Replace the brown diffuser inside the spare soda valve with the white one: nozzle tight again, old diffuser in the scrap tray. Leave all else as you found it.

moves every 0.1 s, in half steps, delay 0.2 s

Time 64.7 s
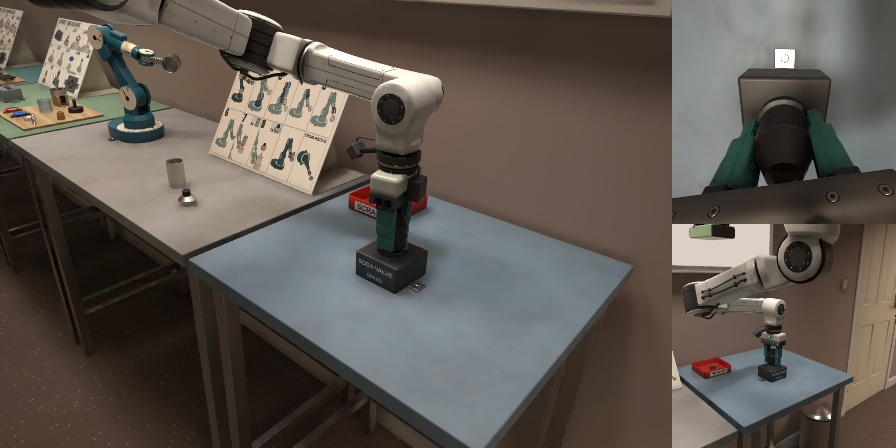C527 R525605440500600500570500572046e464530492

R501498496500616500500
R499498496500616500500e518466502
R499498496500614500500
R499498496500614500500
R499498496500616500500e516470499
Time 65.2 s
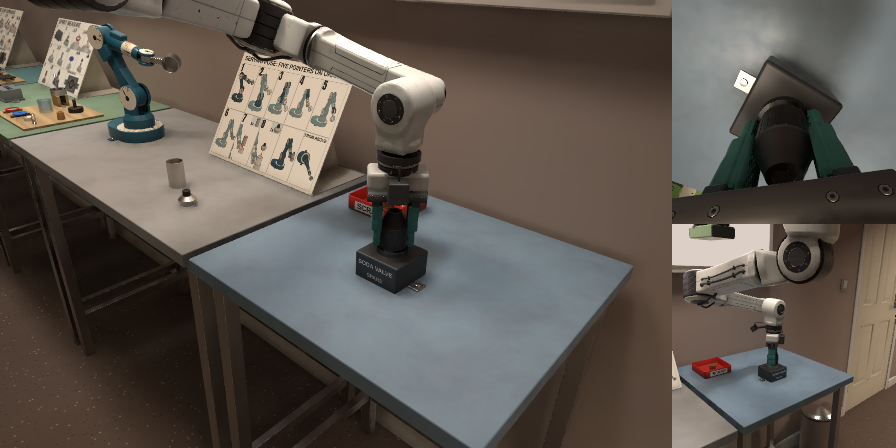C527 R525606440500600500597500475046e468522493

R499498496500616500500
R499498496500614500500
R499498496500614500500
R499498496500614500500e517474495
R499498496500612500500
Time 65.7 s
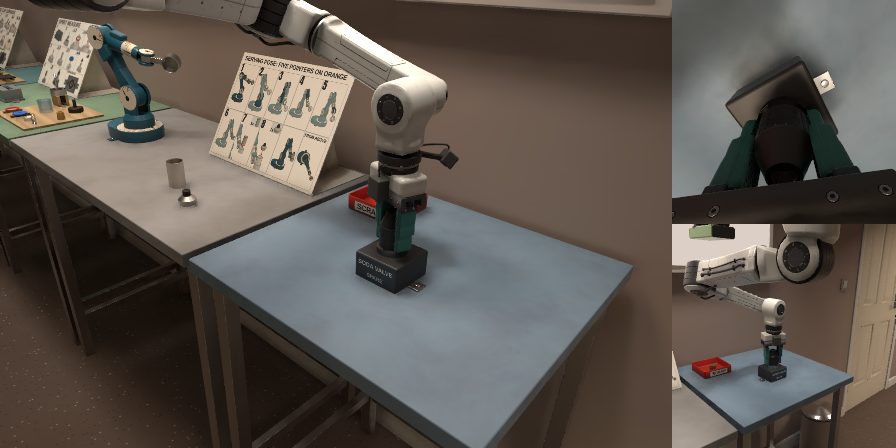C527 R525606440500600500527500404046e471516493

R499498496500600500500e518468493
R499498496500580500500
R500498497500548500500
hold
R500498497
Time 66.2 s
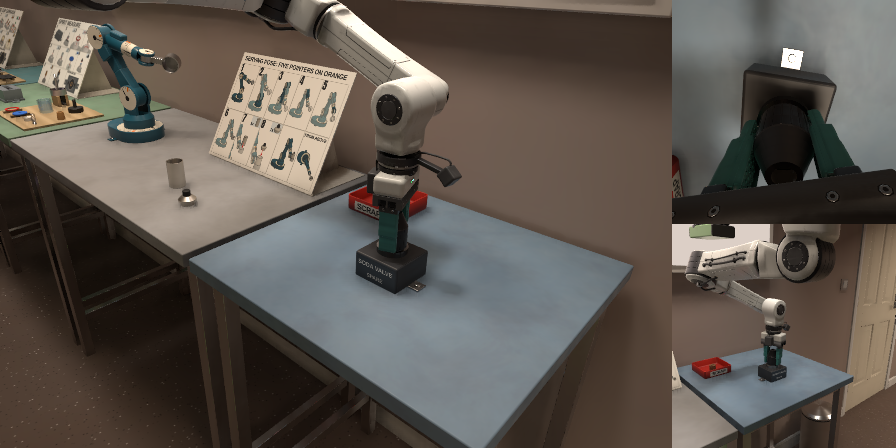C527 R525606440500600500453500412047e474510492

R500498497500504500500
R500498497500504500518
hold
hold
hold
hold
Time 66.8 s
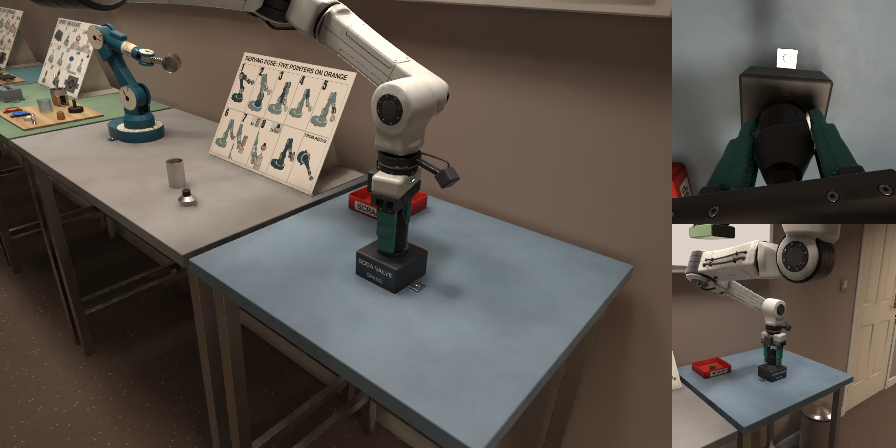C527 R525606439500600500451500413059e474509492

hold
R500494500500496500503
R500474500500482500500
R500450500500468497507e491470508
R503428500500452494500e487452513
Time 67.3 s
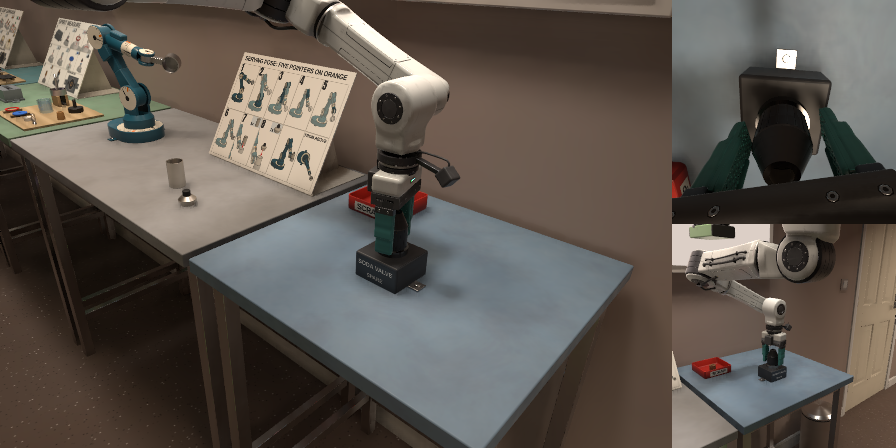C527 R525603439500600500455500411067e474508492

R504414501500442489509
R511412503502442470500
R518416505505444453508
R521424505502452442500
R523434506501460441503
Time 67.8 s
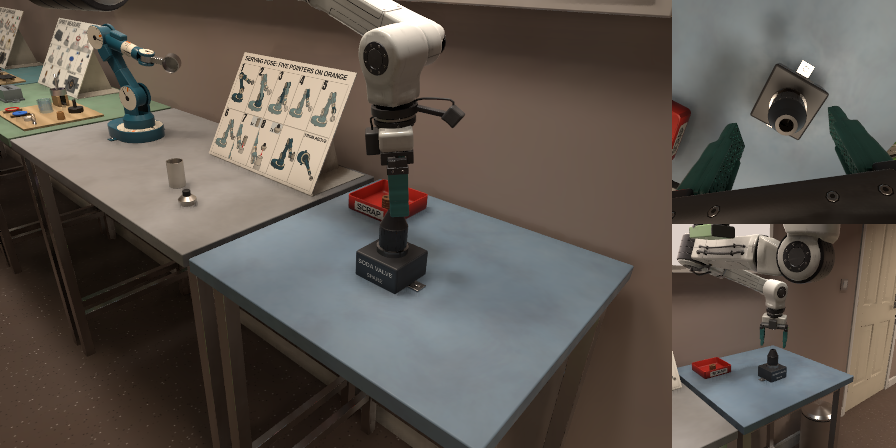C527 R528582440520598505503505400091e467495497

R518450505499470450500
R514466500498480466500
R508482500499490482500
R501494501
hold
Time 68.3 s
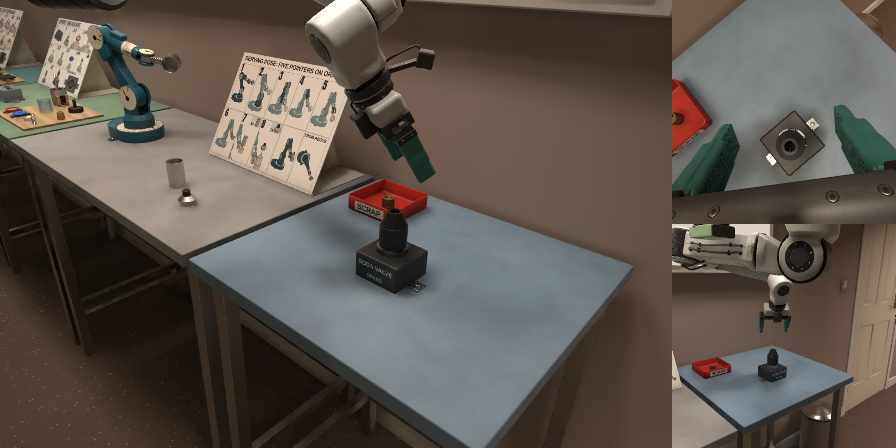C527 R532571441553584513528498404094e460494500

hold
hold
hold
hold
hold
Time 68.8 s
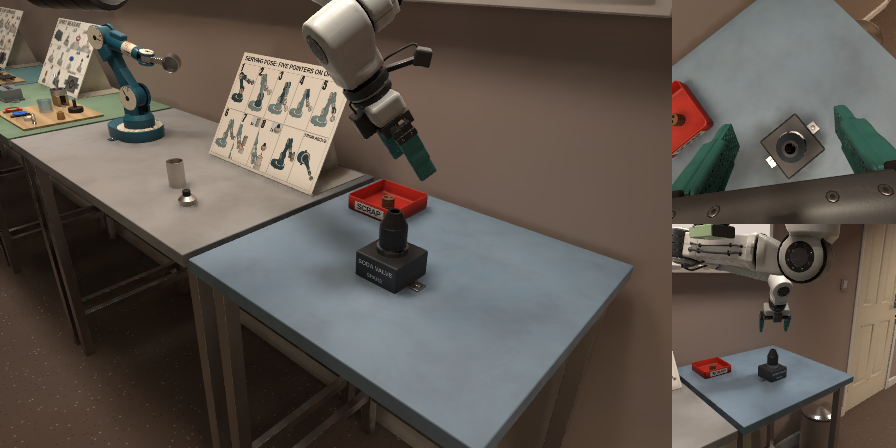C527 R532571441553584514528498404094e460494500

hold
hold
hold
hold
hold
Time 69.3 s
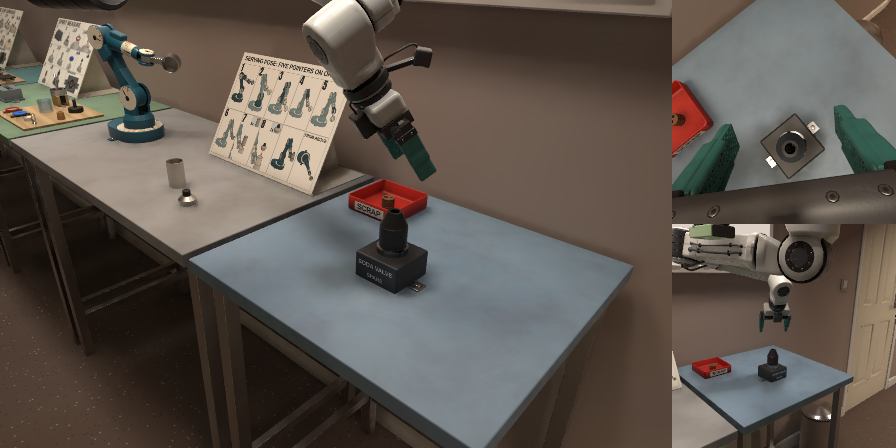C527 R532571441553584514528498404094e460494500

done
